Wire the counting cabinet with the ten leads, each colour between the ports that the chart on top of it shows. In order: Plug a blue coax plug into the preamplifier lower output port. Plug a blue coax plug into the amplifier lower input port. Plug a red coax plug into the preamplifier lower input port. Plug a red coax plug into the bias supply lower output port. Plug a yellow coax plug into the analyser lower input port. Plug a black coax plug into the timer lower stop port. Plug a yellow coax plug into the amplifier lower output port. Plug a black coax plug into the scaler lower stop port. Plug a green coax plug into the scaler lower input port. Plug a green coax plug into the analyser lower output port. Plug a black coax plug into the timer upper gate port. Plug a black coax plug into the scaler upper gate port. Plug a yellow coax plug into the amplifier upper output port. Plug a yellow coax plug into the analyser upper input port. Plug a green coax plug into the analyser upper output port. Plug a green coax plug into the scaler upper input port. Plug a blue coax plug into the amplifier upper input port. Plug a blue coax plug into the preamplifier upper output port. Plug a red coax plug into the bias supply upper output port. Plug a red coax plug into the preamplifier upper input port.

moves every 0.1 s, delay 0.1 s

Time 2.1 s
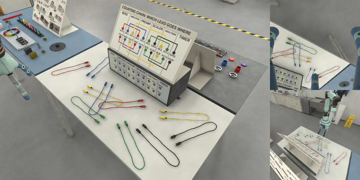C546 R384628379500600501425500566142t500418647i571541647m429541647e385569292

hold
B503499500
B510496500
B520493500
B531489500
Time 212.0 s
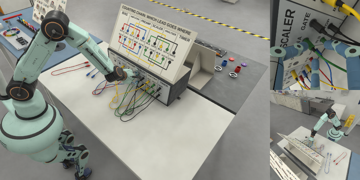C546 R501700471544566561447574458037t500476647i524514647m476515648e420590430

R489482496498492499500i496498500
R481481502495482496500i497498499
R475486509493474495500
R472492514493470494500
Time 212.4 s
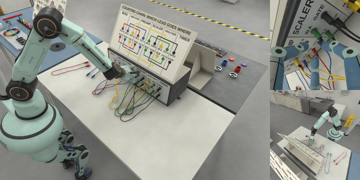C546 R493692472532568566463573443030t500477647i520512646m480512647e414586428

R472496517493469494500
R471498519492468494500
R472499519492468495500
R471500519493468495500
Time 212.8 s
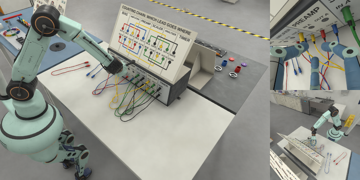C546 R480691480507574567501567426030t500477647i520511646m480512647e413585430

R471500518493468495500
R471500518493468495500
R471500519493468495500
R471501519493469496500
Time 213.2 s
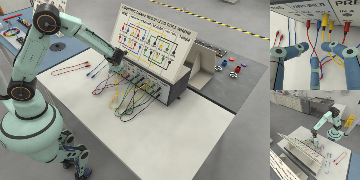C546 R467692488484581556542557429030t500477647i520511646m480512647e412586435

R472501519493469496500
R472501519494468496500
R472502519494468496500
R473502518494469497500
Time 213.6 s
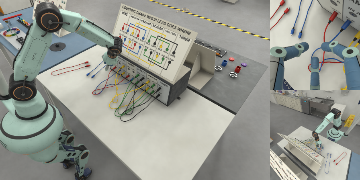C546 R454692495467587535574547452030t500477647i520511646m480512647e410587443

R473502518493470497500
R474503519493470497500
R474503519494469497500
R474503519494468497500
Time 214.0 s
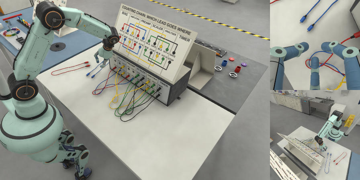C546 R442694503461592509591540488030t500477647i520511646m480512647e408590452

R475504519494469497500
R475504520493469498500
R477506519493469499500
R479508519493468499500
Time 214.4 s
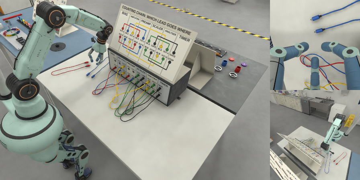C546 R432696510467593482589537527030t500477647i520511646m480512647e404594464

R481511518493469501500
R484514518492469504500
R491520516492470507500
R498527514492472511500
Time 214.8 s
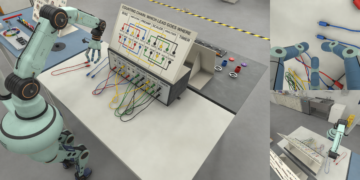C546 R425702517476588458565546560030t500477647i520511646m480512647e402605477

R503530511492476514500
R507532507493481515500
R508528503495488512500
R505519501496494507500
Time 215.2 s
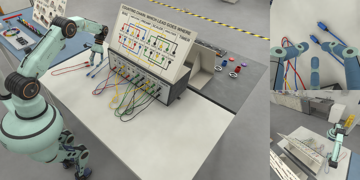C546 R427714520474577442535563569030t500477647i520511646m480512647e406626489

R502511501498498503500
hold
hold
R500500500500500500500
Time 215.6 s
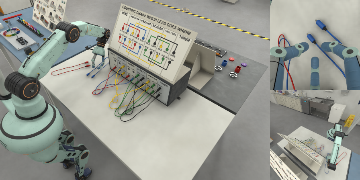C546 R428717520473575440531566569030t500477647i520511646m480512647e407630490

hold
hold
R500505492495501502500t500503499i497498499m504497498
R499510485490501505500t500512495i486492493m516491492
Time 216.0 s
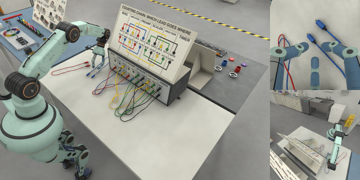C546 R428718519472573438531568567029t500478646i519511646m480511647e408632490

R498513484489501506500t500504499i495497499m506497498
R498513488490501505500t500512495i485491492m516491492
R498513491490501504500t500499501i501501502m499501502
R499513494491501504500t500508497i491495496m509495496
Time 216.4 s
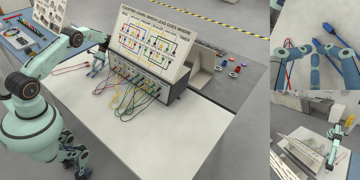C546 R427723513465560428526580555002t500489643i507504641m493504641e410643492

R499512496494500503500t500492504i509506506m490506506
R500510498496500502500
R500507499
R500505499
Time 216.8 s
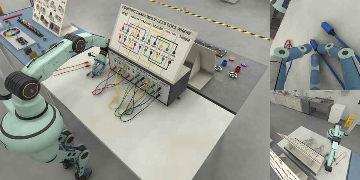C546 R427727512463554424523584549018t500482646i514508646m486508646e411652493

R500503499i503502501
Ri503503501m497503501
Ri504504501m497504501
Ri504505501m496505501
Ri490496499m510496499
Ri482491490m518491490
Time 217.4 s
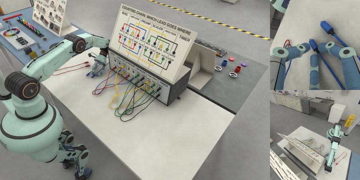C546 R427728512463554424524584549018t500481647i515507645m485507645e411652493

hold
hold
Ri489499494m511499494
Ri490501496m510501496
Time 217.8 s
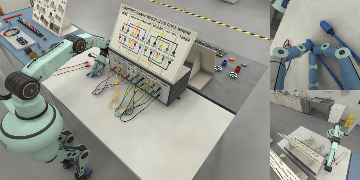C546 R427728512463554424523584549008t500481647i508499642m492500642e411652493

Ri490502496
Ri490501496
Ri490500495
hold
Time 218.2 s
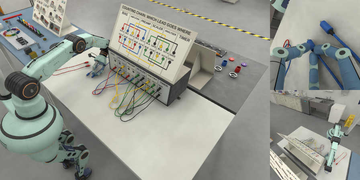C546 R427728512463554424523584549008t500481646i508501643m492501643e411652493

hold
Ri483494487m517494487
Ri482493487
Ri483494488
Ri484497490m516497490
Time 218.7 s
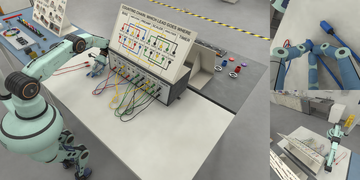C546 R427728512463554424523584549008t500481647i508498641m492498640e411652493

Ri484499491m516499491
hold
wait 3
R500490499501499500500
R500480498501497499500
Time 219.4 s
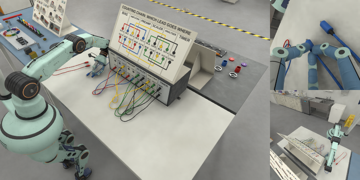C546 R427727511464555425523584549008t500481647i508498641m492498640e411650493

R502474495501488499500
R505473491501478500500
R508479490501473500500
R510485490501471501500
